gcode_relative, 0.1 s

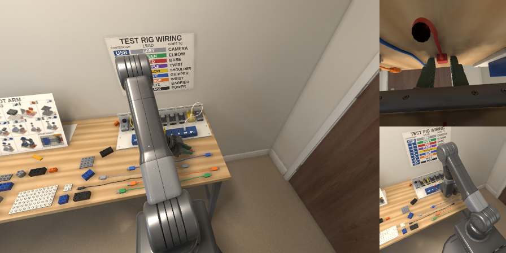R 473 -135 17, 0 -79 -61, 100 0 0, 25. Base. Head -12 44. Camera -88 -17 755, 70 -15 -70, -21 -98 0

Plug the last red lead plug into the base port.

G91 G1 X0.0 Y0.0 Z0.0 A0.0 B0.0 C0.0 S0.0
